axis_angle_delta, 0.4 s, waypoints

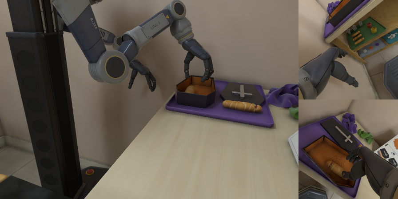R 459 70 891, -9 2 -100, 99 -5 -9, 42, tips 15 18 125, 21 76 126, 4 75 126, -12 75 121, -28 78 109. L 209 260 762, 0 0 -100, -100 9 0, 96, tips 15 12 123, 21 -106 124, 4 -106 125, -13 -107 122, -28 -104 102. Base. Camera 423 -705 1102, -16 91 -38, 98 18 2

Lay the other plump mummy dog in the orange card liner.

right position: 4.3 -2.2 1.2; rotation: 0.04 -0.20 0.98 25.1; gripper: 4.3; thumb: 0.0 -0.1 0.0; index: 0.0 0.0 0.0; middle: 0.0 -0.1 -0.1; ring: 0.0 0.0 0.0; little: 0.0 0.0 0.0
left rotation: 0.74 -0.68 -0.01 0.1
base: 0.0 0.0 0.0
